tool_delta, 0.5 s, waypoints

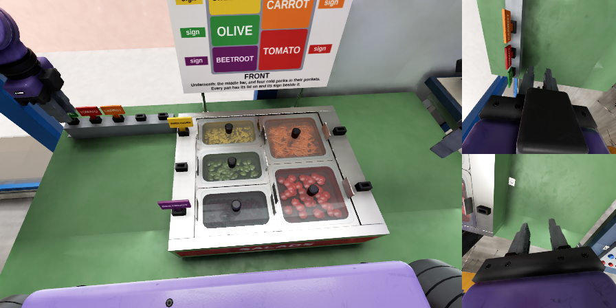R 449 365 252, 0 100 0, 83 0 56, 40. L -410 395 366, 1 100 0, 8 0 -100, 22. Base. Head -4 58. Camera 1357, 0 85 53, 100 0 0

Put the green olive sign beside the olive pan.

R500500500500500500500 L421419537501499500500 B500500500 E500500
